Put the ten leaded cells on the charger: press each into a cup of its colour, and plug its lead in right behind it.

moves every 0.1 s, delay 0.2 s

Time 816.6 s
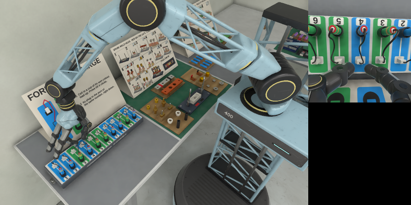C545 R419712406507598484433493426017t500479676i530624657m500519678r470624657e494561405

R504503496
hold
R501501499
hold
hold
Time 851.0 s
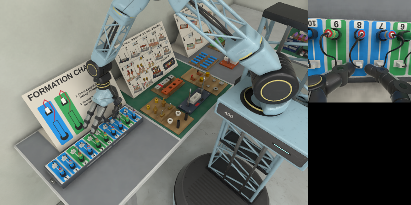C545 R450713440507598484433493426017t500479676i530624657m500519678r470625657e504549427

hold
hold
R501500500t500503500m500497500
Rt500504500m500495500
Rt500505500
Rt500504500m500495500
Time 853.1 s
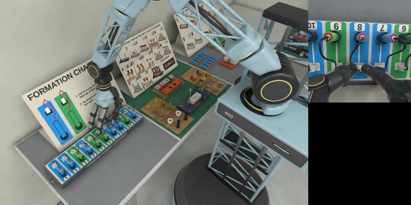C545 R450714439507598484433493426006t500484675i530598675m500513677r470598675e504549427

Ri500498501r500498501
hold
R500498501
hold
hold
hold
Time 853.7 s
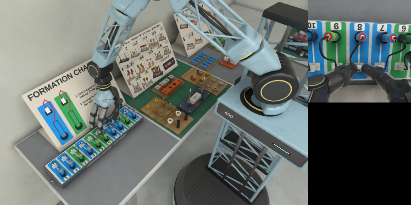C545 R450714439507598484433493426006t500484675i530595676m500513677r470596676e504549427

R500498500
hold
R501498500
hold
hold
R500498500t500516493
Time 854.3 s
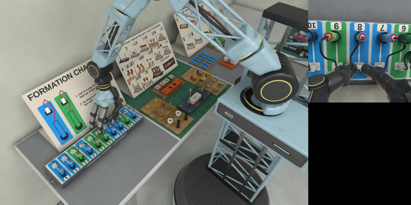C545 R450714439507598484433493426006t500484675i530595676m500513677r470596676e504549427

Rt500511495i500507497m500483492r500507496
Rt500502499i500517491m500496498r500520488
Rt500496500i500522487m500505500r500521487
Rt500495501m500506501r500519487
Rt500495501i500515488m500506501r500513490
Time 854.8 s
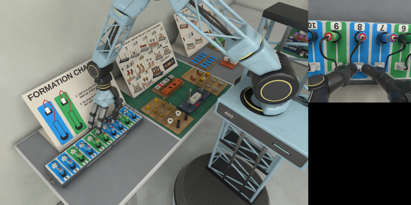C545 R450713439507598484433493426009t500482675i530610668m500515678r470611667e504548427

Rt500497500m500503500
Rt500499500
Rm500499500
hold
hold
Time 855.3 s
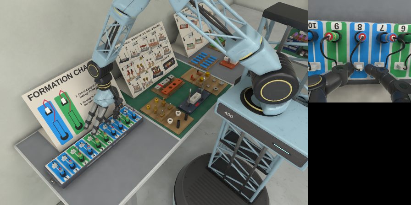C545 R450713439507599484433493426017t500478676i530625657m500519678r470624657e505548427

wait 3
Rt500503500m500496500
R500501499t500505500m500494500
hold
Rt500505500m500494500
Rt500503499i500500501m500495498
Rt500508496i500496503m500485493r500497502
Rt500514493i500493506m500476487r500493506
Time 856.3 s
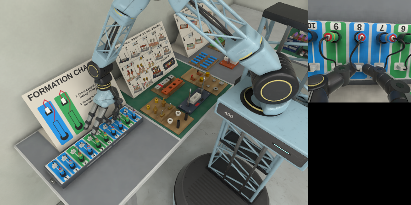C545 R450713439507599484433493426008t500482676i530625656m500514679r470624657e504549427

Rt500516493i500493506m500474487r500493506
Rt500516493i500492506r500492506
Ri500492506r500492506
Ri500492506r500492506
Ri500492505r500492505
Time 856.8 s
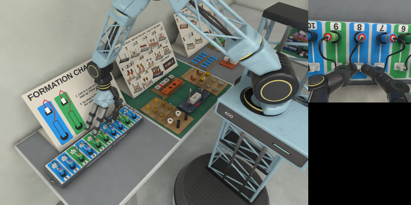C545 R450714439507598484433493426006t500483675i530616664m500512678r470615665e504549427

Ri500492505r500492505
Ri500492505
R500498500i500492505r500494503
Ri500491504r500494503
R501497500
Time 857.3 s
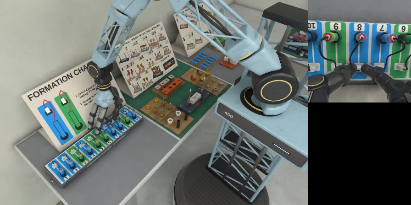C545 R450714439507598484433493426006t500483675i530604672m500512678r470605672e504549427

Ri500496502r500495502
Ri500497501r500496502
Rr500496502
hold
hold
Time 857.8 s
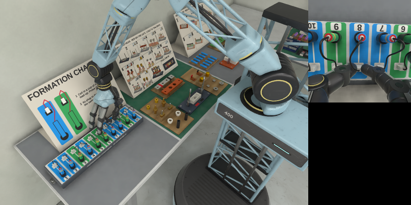C545 R450713439507598484433493426006t500483675i530595676m500512678r470596676e505548427

R500497501
R500495501
R500494500
R500494500
hold
hold
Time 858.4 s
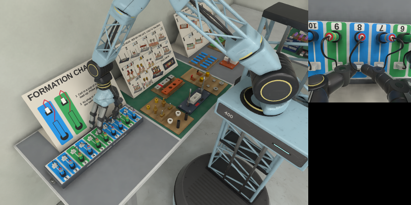C545 R450712439507598484433493426006t500483675i530594676m500512678r470595676e505547427

hold
hold
hold
R501501500
hold
hold
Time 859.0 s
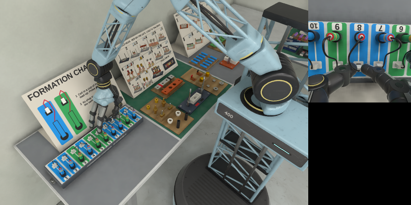C545 R450712439507599484433493426006t500483675i530594676m500512678r470595676e505547427

hold
R500499500
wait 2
R500500499
R500501499
hold
R500502500
R500503500
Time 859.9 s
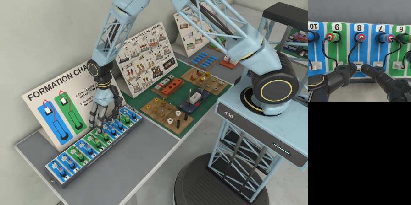C545 R450712439507599484433493426006t500483675i530594676m500512678r470595676e505547426

R500504500
R500504500
hold
hold
hold
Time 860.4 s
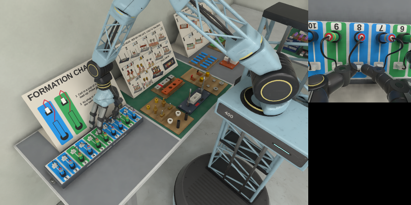C545 R450713439507598484433493426006t500484675i530594676m500512678r470595676e505548427

R501503499
R501505499
R501506499
R501508500
R501508500
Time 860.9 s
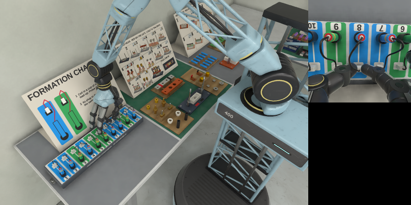C545 R450713439507599484433493426005t500484675i530594676m500512678r470595676e504549427

R501508500
hold
R500508499
hold
hold
R500505499
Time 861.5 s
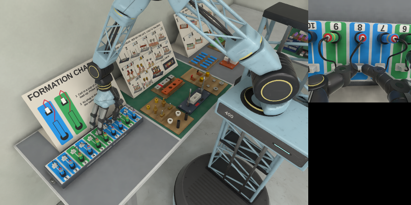C545 R450714439507599484433493426005t500484674i530594676m500513678r470595676e504549427

R500503499
R500501500
R501499500
R501498499
R501498499
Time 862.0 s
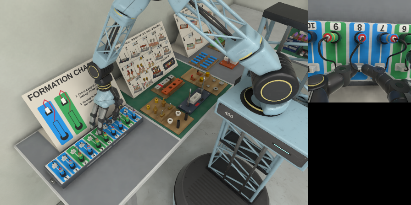C545 R450714439507599484433493426005t500484675i530594676m500513678r470595676e504549427

hold
hold
Rt500514495i500503499m500477489r500502499
R500498500t500506497i500512494m500488494r500514492
Rt500498500i500522488m500501499r500522487
Rt500495501i500521487m500506500
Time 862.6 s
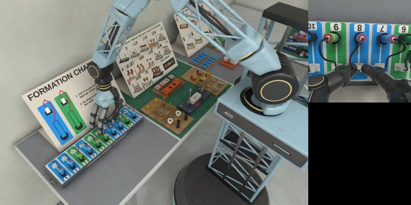C545 R451714439507599484433493426006t500484675i530596675m500513678r470596676e504549427

Ri500516489m500506500r500516489
Rt500496501i500511491m500506501r500511491
Rt500498500m500502500
hold
Rm500499500r500501499
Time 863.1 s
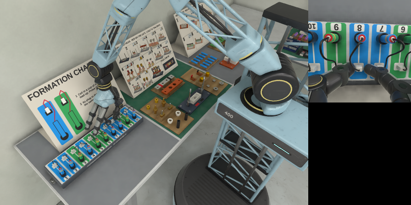C545 R450713439507599484433493426017t500479676i530622659m500520678r470623659e505548427

Rt500501500
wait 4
R499499500
R498498501
R496497503e499500498
R495496505e499500498
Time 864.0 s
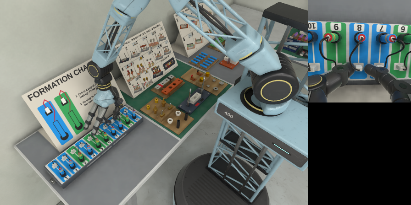C545 R450713439507598484433493426016t500479676i530624657m500519678r470625657e505548427

R495495506e501500500
R497494507e502499502
R499494508
R502495509
R505498510
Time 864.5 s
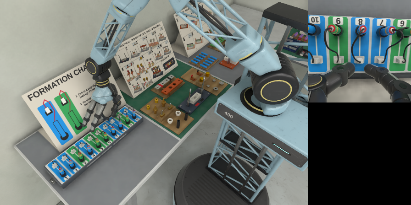C545 R448710442507599484433493426016t500479676i530624657m500519678r470625657e505548427

R507499511
R508501511
R509501510
R509502507
R509503505
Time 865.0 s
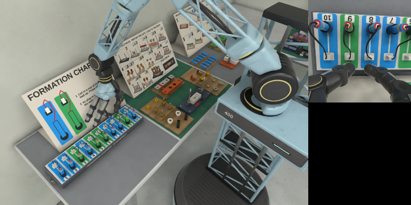C545 R452710449507598484433493426016t500479676i530624657m500519678r470625657e507547431

R508505502
R507505501
R506505499
R505504498
R505503497
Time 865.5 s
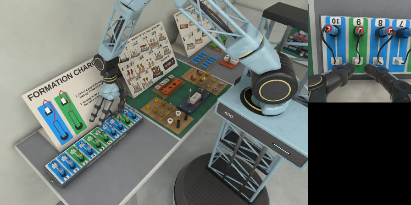C545 R456713449507599484433493426016t500479676i530624657m500519678r470625657e507547433

R504502497
R503501497
hold
hold
hold
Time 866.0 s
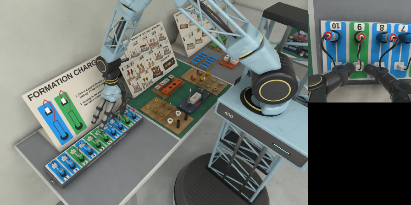C545 R458714448507598484433493426016t500479676i530624657m500519678r470625657e507547432

R501500500t500503500m500497500
Rt500505500m500495500
Rm500495500
Rt500505500m500495500
Rt500501500m500499500
Rt500507498i500498502m500489496r500498502
Rt500514494i500493506m500479490r500494505
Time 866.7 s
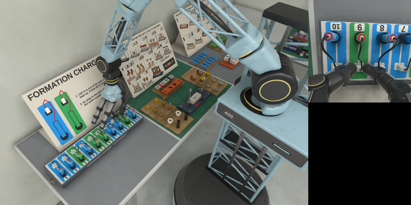C545 R458714448507598484433493426009t500483676i530624657m500516679r470625657e507547433

Rt500518492m500472487r500493506
Ri500492506m500473487r500492506
R500500500i500492506r500492506
Ri500492506r500492506
Ri500492505r500492505
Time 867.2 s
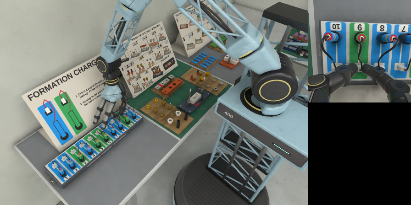C545 R458714448507598484433493426006t500484676i530615665m500513678r470615664e507547433

Ri500492505r500492505
Ri500492505r500492505
Ri500492505r500492505
Ri500492504r500492504
hold
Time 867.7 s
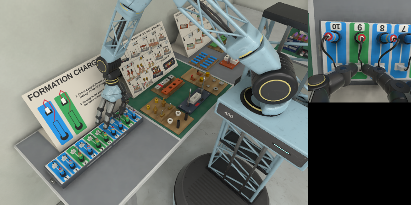C545 R458714448507598484433493426006t500484676i530603673m500513678r470604672e507547433

hold
Ri500496502r500496502
hold
R500501500
R500502500
R501504501
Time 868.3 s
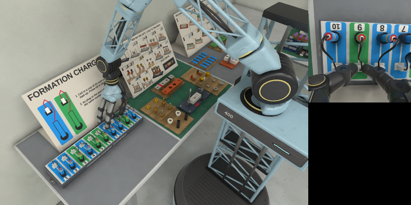C545 R458714448507598484433493426006t500485676i530596676m500514678r470595676e507547433

R501505501
R501506501
R500507501
hold
R500507500
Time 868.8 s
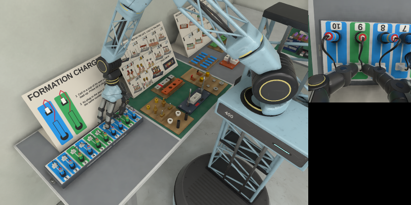C545 R458714448507598484433493426005t500485675i530595676m500514678r470595677e507547433

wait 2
R500505500
R500503500
R500501500
R500500500
R500499500
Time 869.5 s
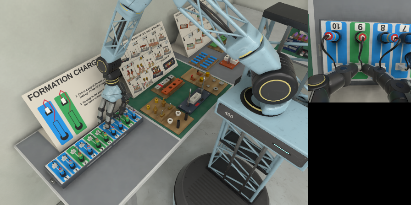C545 R458714448507598484433493426005t500485675i530595676m500514678r470595677e507547433

R501498500
hold
hold
R500498500
Rt500511495i500507496m500481491r500508496
Rt500502498i500517491m500494497r500520488
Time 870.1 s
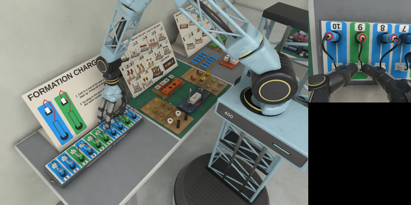C545 R458714448507598484433493426006t500485675i530595676m500514678r470595677e507547433

Rt500495500i500527482m500504500r500521487
Rt500494500i500522485m500505500r500516489
Ri500512491m500505500r500513490
R501500499i500506495r500509493
Rt500499500m500501500r500507495
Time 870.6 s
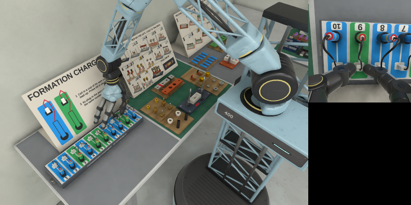C545 R458713448507598484433493426015t500479676i530623659m500518678r470618662e507547433

hold
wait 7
R499499501
R498498502
R497496503
R496495504
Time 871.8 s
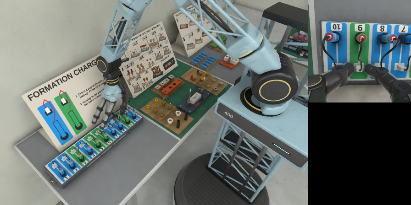C545 R458713448507598484433493426017t500478676i530624658m500519678r470625657e508546433

R496494505
R497494506
R499494508
R501495510
R504497510
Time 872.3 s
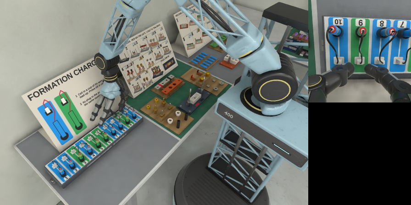C545 R456710451507598484433493426017t500478676i530624658m500519678r470625657e508546434

R507499510
R509501510
R510501510
R509502508
R509503505
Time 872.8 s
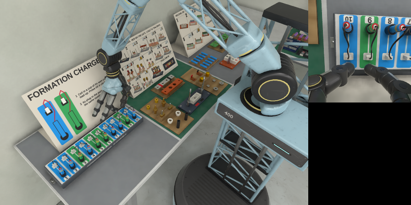C545 R459710456507598484433493426017t500478676i530624657m500519678r470625657e510545437

R508505502
R507505500
R506504499
R505503498
R504503497
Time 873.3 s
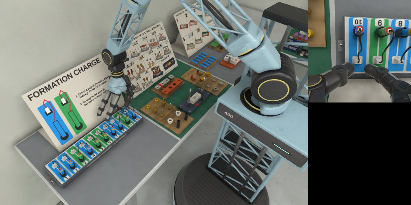C545 R463712458507598484433493426017t500478676i530624657m500519678r470625657e511545439

R504503497e499500497
R503502497e499500497
R502501498e499500498
hold
hold
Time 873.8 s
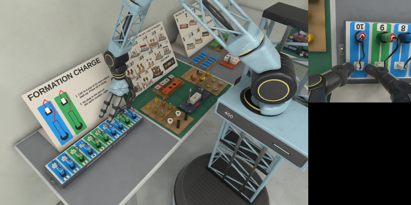C545 R465713457507599484433493426017t500478676i530624657m500519678r470625657e511545438

hold
R500501499t500503500m500497500
R500502499t500504500m500495500
Rt500504500
Rt500504500m500495500
Rt500499500m500495500
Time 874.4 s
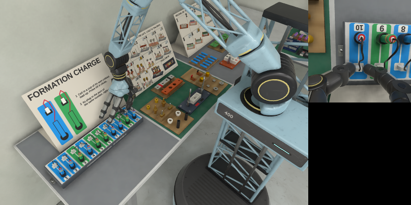C545 R465714456507598484433493426011t500481676i530624657m500515678r470625657e510545438

Rt500503499m500495498
Rt500509496i500497502m500486493r500497503
Rt500516494i500493506m500478489r500493506
Rt500517493i500490508m500476488r500492507
Ri500492506r500492506
Rt500516493i500494504m500476488r500492506
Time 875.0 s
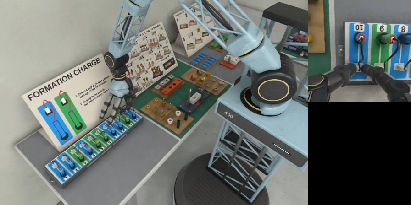C545 R465714456507598484433493426006t500483675i530617663m500513677r470621661e510545438

Ri500498502r500492506
Rr500492505
R500501500i500502499r500493505
R500502501i500499500r500496502
R499503501i500497501r500496502
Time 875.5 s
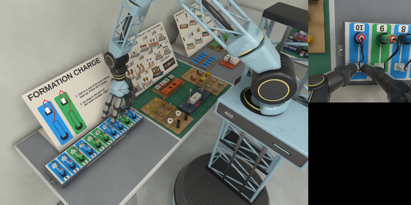C545 R465714456507598484433493426006t500484675i530608670m500513677r470607670e510545438

R499504501i500497502r500500499
R500505500i500494503
R500506500
R500506500i500497501
R500506500i500497502
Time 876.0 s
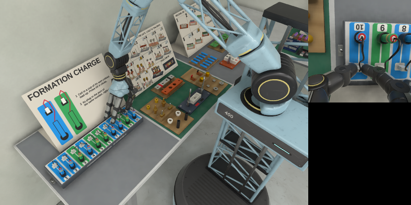C545 R465714457507599484433493426005t500484675i530603673m500513677r470601675e510546438

Ri500496502
hold
Ri500499500
R500504500i500499500
R500502500i500498500
R500501500
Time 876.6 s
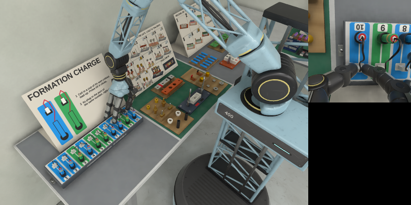C545 R465714457507599484433493426005t500484674i530597675m500513677r470601674e510546438

R500500500
R500499500
R500498500
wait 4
R500498500
hold
hold
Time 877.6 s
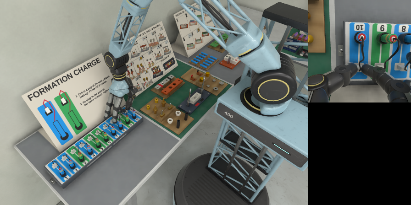C545 R465714457507598484433493426006t500484675i530595676m500513677r470601674e510545438

hold
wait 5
R501498499
hold
hold
hold
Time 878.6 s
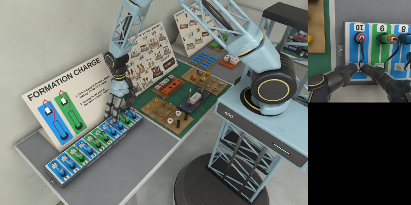C545 R465714456507599484433493426006t500484675i530595676m500513677r470601674e510545438

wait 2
R501497500
R501496500
R500495500
R500495500
R500495500
R501496500
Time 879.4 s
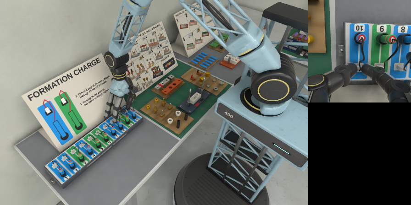C545 R465713456507599484433493426006t500484675i530595676m500513677r470601674e511544438

R501498500
hold
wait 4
R500501500
hold
hold
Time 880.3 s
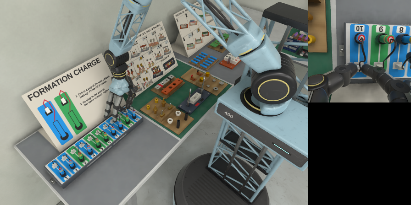C545 R465712457507599484433493426006t500484675i530595676m500513677r470601674e511544438

hold
R501498499
R500498500
hold
R500500500
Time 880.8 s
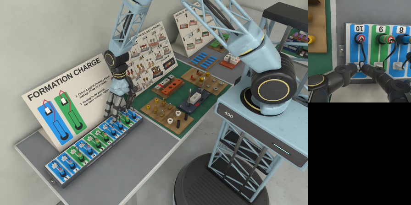C545 R466711456507599484433493426006t500484675i530595676m500513677r470601674e511544438

R500501500
R500502500
R500502500
R500503500
R500503500
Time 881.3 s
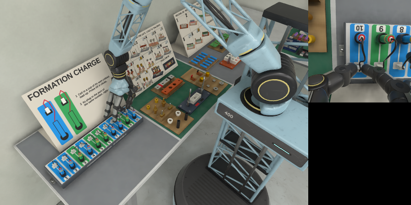C545 R465712457507598484433493426006t500484675i530595676m500513677r470601674e511544438

R500504500
hold
hold
hold
R501503499
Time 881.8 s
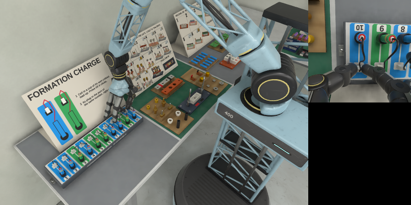C545 R465713457507598484433493426006t500484675i530595676m500513677r470601674e511545438

R501505499
R500506499
R500507499
R500507499
R500507500
hold
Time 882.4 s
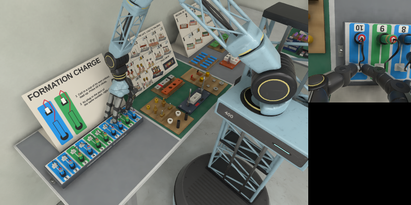C545 R465714456507599484433493426005t500484675i530595676m500513677r470601674e510546439

hold
R500505499
R500502499
R500501500
R500500500
R500498500
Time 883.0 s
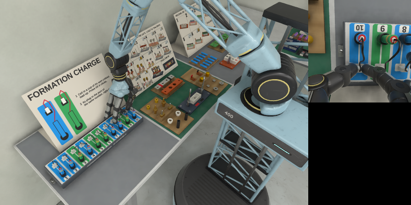C545 R465714456507599484433493426005t500484675i530595676m500513677r470601674e510546438

R500498499
hold
hold
hold
R500498500
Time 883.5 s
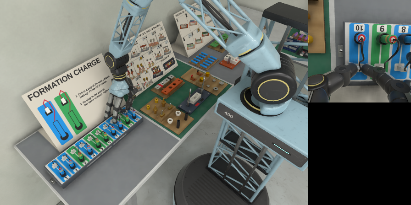C545 R465714456507599484433493426006t500484675i530595676m500513677r470601674e510545438

hold
hold
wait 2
Rt500508497m500487495r500504498
Rt500501500m500499500r500501500
Rt500499500m500501500
